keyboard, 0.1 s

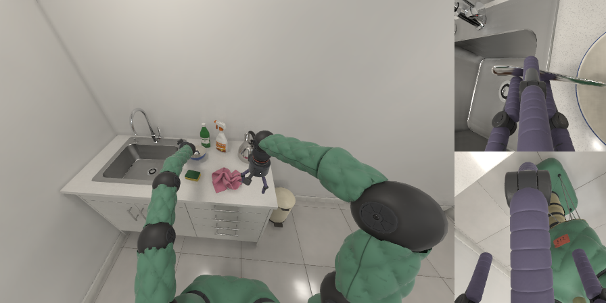R 131 576 418, 0 100 0, 100 0 -8, 102. L -336 728 858, -45 52 73, 89 20 41, 18. Camera 855, 0 67 74, 100 0 0

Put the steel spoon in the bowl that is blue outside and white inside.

L> a1 f6 x18
